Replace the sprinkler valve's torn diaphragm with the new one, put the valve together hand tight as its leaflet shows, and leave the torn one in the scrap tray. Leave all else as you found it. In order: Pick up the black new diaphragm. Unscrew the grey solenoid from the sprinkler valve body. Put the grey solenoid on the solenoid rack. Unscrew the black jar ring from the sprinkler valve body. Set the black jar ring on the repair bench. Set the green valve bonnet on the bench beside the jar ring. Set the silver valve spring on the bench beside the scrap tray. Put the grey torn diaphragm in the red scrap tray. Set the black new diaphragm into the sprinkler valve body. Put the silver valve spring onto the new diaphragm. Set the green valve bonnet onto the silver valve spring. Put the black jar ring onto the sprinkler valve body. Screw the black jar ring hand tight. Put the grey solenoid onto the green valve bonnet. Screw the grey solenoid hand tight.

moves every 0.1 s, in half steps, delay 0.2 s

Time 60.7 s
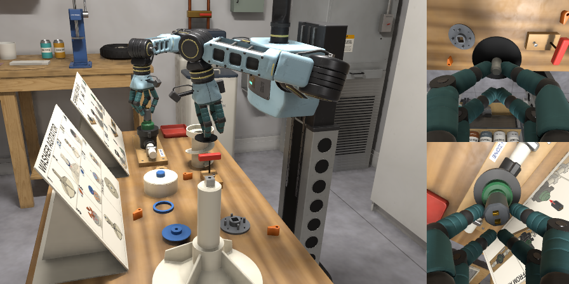C522 R441607587499600500437500423029t518476630i519522631m481508631r481490631e473556658 L504590487520598506472500596006t519509630i519487630m481493630r481504630e565549461

R502500503500502500500t500503501
R505496504497516499500
R509494506497534499500
R511492509499560498500
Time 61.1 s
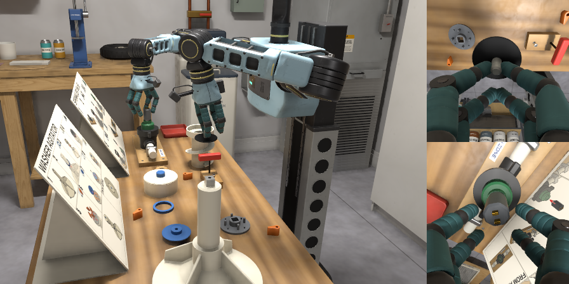C522 R441608587500600500435500424039t518472631i519527631m481526631r481474631e473556658 L504590487520598506472500596006t519509630i519487630m481493630r481504630e565549461

R513496513499582498500
R518498512500598500500
R518500509500604500500
R519498507500604500500
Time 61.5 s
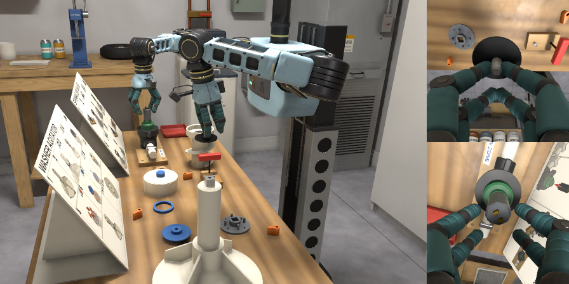C522 R443607589500600499409500458038t518473631i519527631m481527631r481473631e474555660 L504590487520598506472500596006t519509630i519487630m481493630r481504630e565549461

R518498505499604498500e502492503
R520500501499604498500
R518500498500606500500
R518500495502606499500
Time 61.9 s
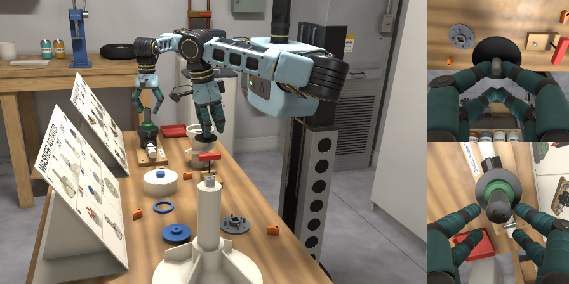C522 R446607590500600499402500518038t518473631i519527631m481527631r481473631e474554662 L504590487520598506472500596006t519509630i519487630m481493630r481504630e565549461

R516500492502606499500
R515500490499606498500
R513500487500604500500
R510498486500604500500e498490487
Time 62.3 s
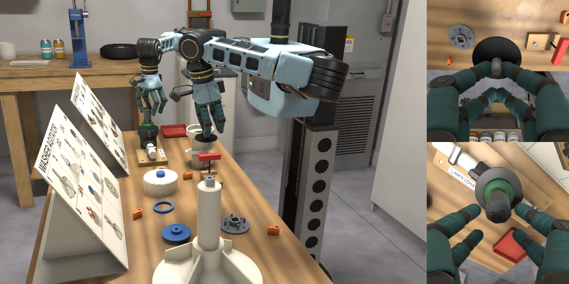C522 R448607588500600500431500572038t518473631i519527631m481527631r481473631e474554661 L504590487520598506472500596006t519509630i519487630m481493630r481504630e565549461

R509498484500604500500
R506498484500606500500
R504500485500606500500
R500500486500606500500
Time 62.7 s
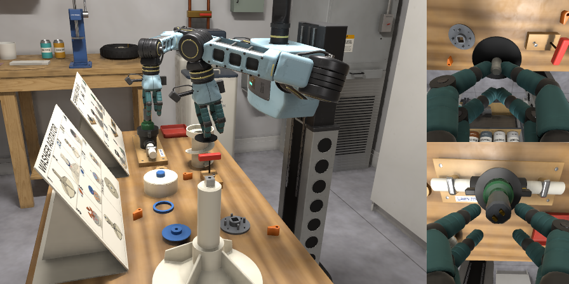C522 R450607586500600500485500599038t518473631i519527631m481527631r481473631e474552659 L504590487520598506472500596006t519509630i519487630m481493630r481504630e565549461

R497500485500606500500
R494500484500604500500
R493498486500604500500e497488481
R489498488500604500500
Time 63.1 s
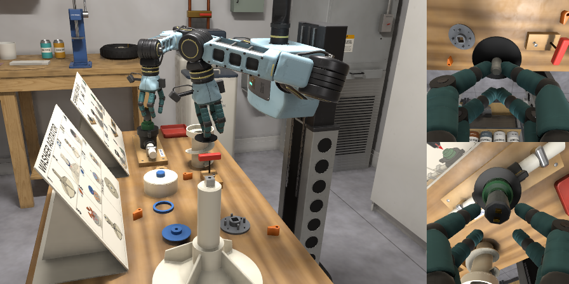C522 R449607583500600500546500589038t518473631i519527631m481527631r481473631e473552656 L504590487520598506472500596006t519509630i519487630m481493630r481504630e565549461

R489500491500606500500
R488502493500606500500
R488500496500606500500
R486498497500604500500
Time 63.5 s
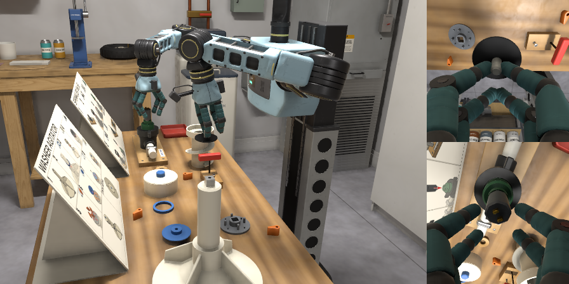C522 R448607581501600500589500546038t518473631i519527631m481527631r481473631e473550653 L504590487520598506472500596006t519509630i519487630m481493630r481504630e565548461

R486498500500604500500
R482500502500604500500
R484500506500606500500e501490494
R484498508500606500500
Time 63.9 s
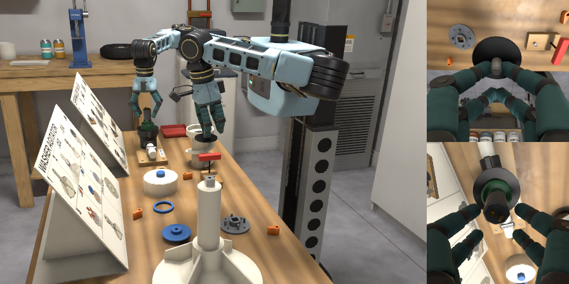C522 R445607580501600500600499494038t518473631i519527631m481527631r481473631e473550652 L504590487520598506472500596006t519509630i519487630m481493630r481504630e565548461

R488498511500606500500
R487498513500604500500
R488500515500602500500
R491500516500588500500
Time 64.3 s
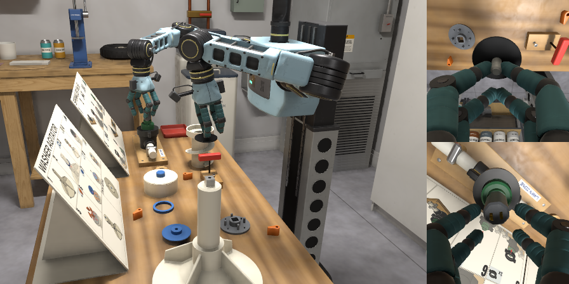C522 R443607581501600500577499437038t518473631i519527631m481527631r481473631e473548651 L504590487520598506472500596006t519509630i519487630m481493630r481504630e565548461

R496500512500570500500
R499498510500544500500
hold
hold
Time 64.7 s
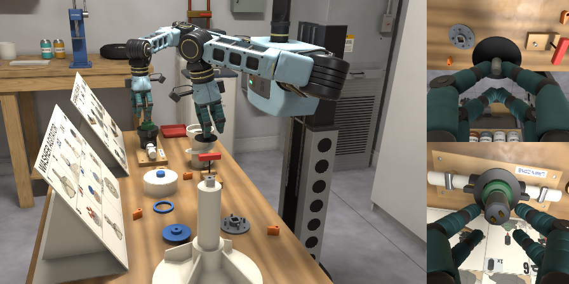C522 R441607583500600499535499406038t518473631i519527631m481527631r481473631e473547653 L504590487520598506472500596006t519509630i519487630m481493630r481504630e565548461

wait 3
Rt501505500i500496500m500495500r500505500
Rt501506500
Rt500506500i500496500m500495500r500505500
Rt500506500i500496500m500495500r500505500
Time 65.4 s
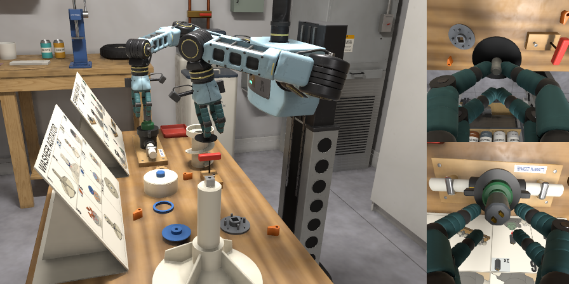C522 R441607583500600500532499405036t518474631i519526631m481526631r481474631e473547653 L504590487520598506472500596006t519509630i519487630m481493630r481504630e565548461

Rt500506500i500496500m500495500r500505500
Rt500500499i500496500m500495500r500505500
Ri500501500m500495500r500505500
Rm500495500r500505500
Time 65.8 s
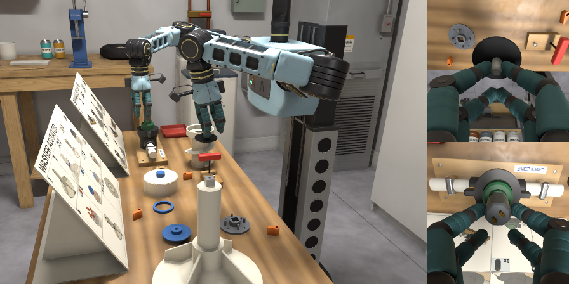C522 R441607583500600500532499405025t519480632i519522631m481520631r481480631e473547653 L504590487520598506472500596006t519509630i519487630m481493630r481504630e565548461

Ri500501500m500495500r500505500
Rm500495500r500505500
Rt500500501m500495500r500505500
Rt500499500m500495500r500505500
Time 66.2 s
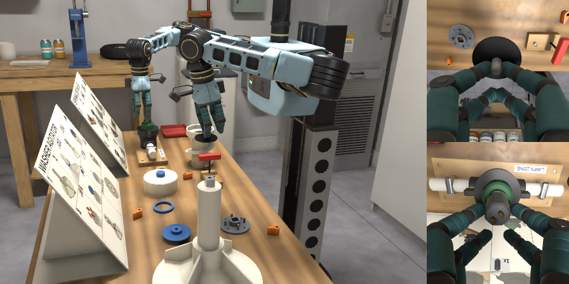C522 R441607583500600500532499405027t519478631i519522631m481514631r481486631e473547653 L504590487520598506472500596006t519509630i519487630m481493630r481504630e565548461

Rm500495500r500505500
Rm500495500r500505500
Rt500504499i500495499m500496498r500505498
Rt500515495i500479492m500482489r500519489
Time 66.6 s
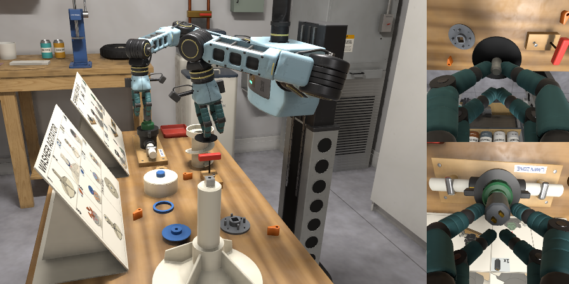C522 R441607583500600499532499405028t519478631i519522631m481508631r481492631e473547653 L504590487520598506472500596006t519509630i519487630m481493630r481504630e565548461

Rt500504500i500495500m500497500r500503500
Rt500505499i500491498m500490496r500510496
Rt500515494i500476490m500477486r500524486
Rt500525488i500463479m500465473r500535473
Rt500525487i500463477m500465472r500536471
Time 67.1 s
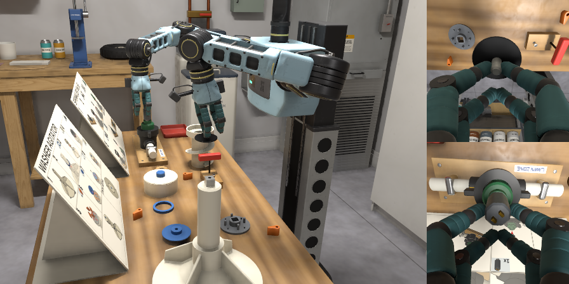C522 R441607583500600499532499405023t519480631i519520631m481506631r481494631e473547653 L504590487520598506472500596006t519509630i519487630m481493630r481504630e565548461

Rt500525488i500463478m500465473
Ri500463477
R503498498500488500500
R504498495500472500500
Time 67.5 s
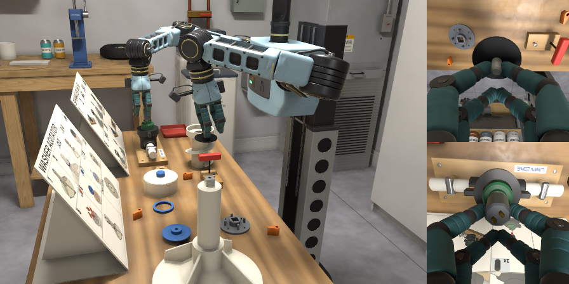C522 R441607583500600499533499405021t519482630i519519631m481505630r481495630e473547653 L504590487520598506472500596006t519509630i519487630m481493630r481504630e565548461

R506498494500458500500
R506498494499454503500
R507498493499452503500
R508498494500454500500
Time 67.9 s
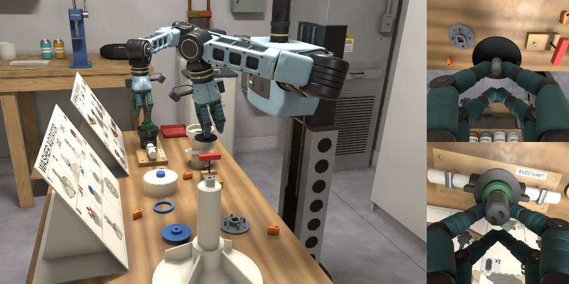C522 R441607582501600499547499412021t519481630i519518630m481505630r481495630e473548652 L504590487520598506472500596006t519509630i519487630m481493630r481504630e565548461

R508496494500454500500
R508496494500454500500
R511496495500452500500
R511496495500452500500
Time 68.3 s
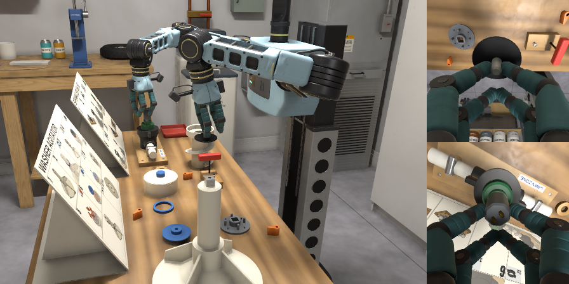C522 R442607582500600499570499428021t519481630i519518630m481505630r481495630e473548652 L504590487520598506472500596006t519509630i519487630m481493630r481504630e565548461

R509496496500452500500
R509496496500454500500
R511496495500454500500e501496494
R511496495500452500500
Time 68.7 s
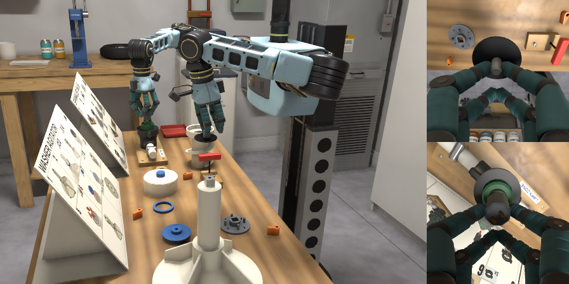C522 R443607581500600499588499453021t519481630i519518630m481505630r481495630e473549652 L504590487520598506472500596006t519509630i519487630m481493630r481504630e565548461

R511496495500452500500
R512496497500452500500
R511496498500454500500
R511494498500454500500
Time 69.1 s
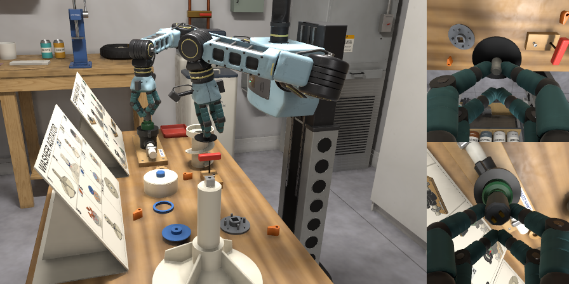C522 R444607580500600499598499480021t519481630i519518630m481505630r481495630e473549651 L504590488520598506472500596006t519509630i519487630m481493630r481504630e565548461

R511494498500454500500
R512494499498452501500
R512496499498452501500
R510496501499452503500
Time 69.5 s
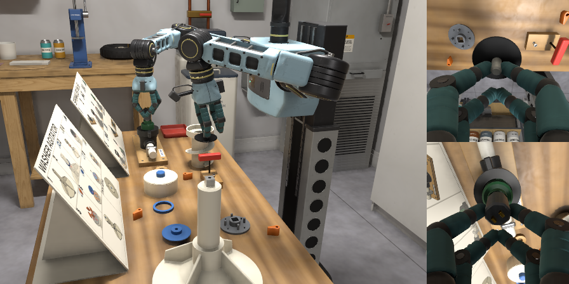C522 R446607580501600499600499507021t519481630i519518630m481505630r481495630e473549652 L504590487520598506472500596006t519509630i519487630m481493630r481504630e565548461

R510496501501452502500
R511496502501452502500
R511496502500452500500
R509496503500452500500
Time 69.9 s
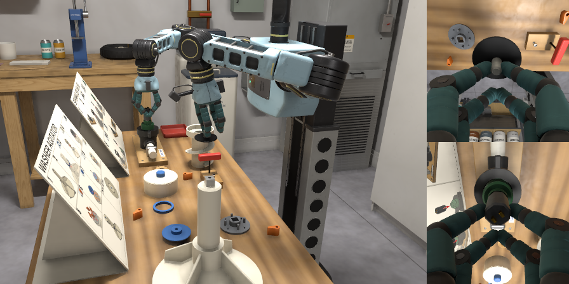C522 R447607581500600499594500535021t519482630i519518630m481505630r481495630e473550653 L504590487520598506472500596006t519509630i519487630m481493630r481504630e565548461

R509496503500454500500
R509496503500454500500
R509496503500454500500
R511496505498452501500
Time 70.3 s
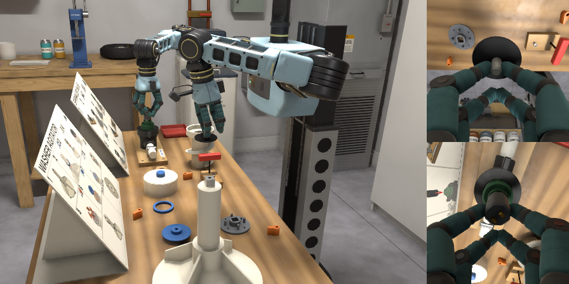C522 R448607581501600499581500559021t519482630i519519630m481505630r481495630e473551654 L504590487520598506472500596006t519509630i519487630m481493630r481504630e565548461

R509496506498452501500
R509496506499452503500
R507496507501452502500
R507496507501452502500
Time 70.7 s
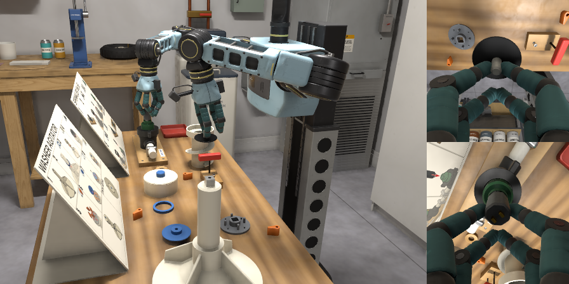C522 R449607582501600499562500579021t519482630i519518630m481505630r481495630e473551655 L504590487520598506472500596006t519509630i519487630m481493630r481504630e565548461

R507494507500452500500
R507494507500452500500
R506494508498452501500e502496506
R506494508498452501500
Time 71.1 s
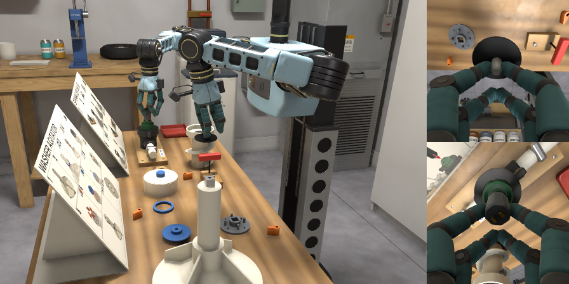C522 R449607583501600500540500591021t519482630i519519630m481505630r481495630e473552656 L504590487520598506472500596006t519509630i519487630m481493630r481504630e565548461

R506494508498452501500
R503494508500454500500
R503496505500468500500
hold
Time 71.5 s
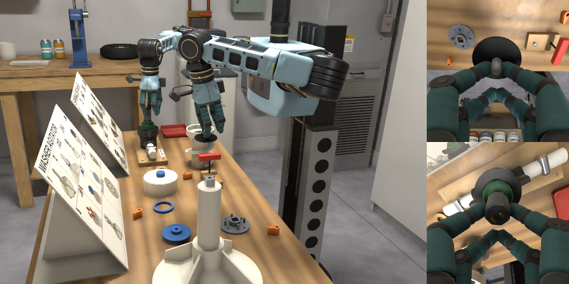C522 R450607585501600499513501599021t519482630i519519630m481505630r481495630e473552657 L504590487520598506472500596006t519509630i519487630m481493630r481504630e565548461

R504496502499494503500
hold
hold
hold
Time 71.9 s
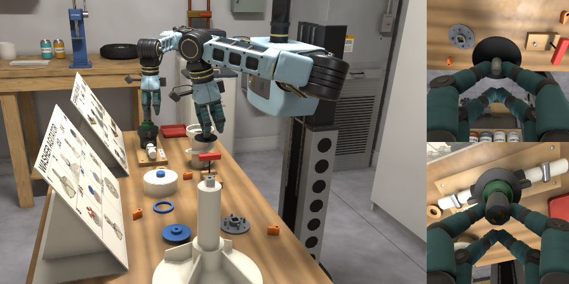C522 R450607585501600500502500600021t519482630i519519630m481505630r481495630e473552658 L504590487520598506472500596006t519509630i519487630m481493630r481504630e565548461

hold
R502494503500484500500i501462477
R502494506500470500500
R503494508498458501500
R501494509498454501500
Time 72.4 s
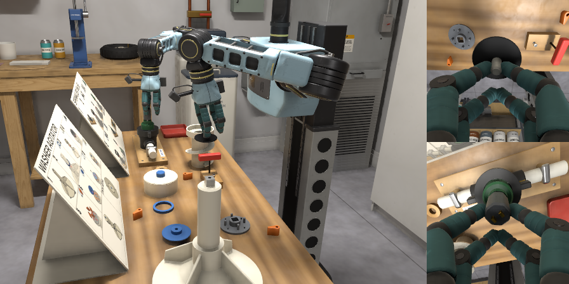C522 R450607585501600500495500600021t519482630i519519630m481505630r481495630e473552658 L504590487520598506472500596006t519509630i519487630m481493630r481504630e565548461

R501494509498452501500
R501494509500452500500
R501494509498452501500
R501494509498452501500
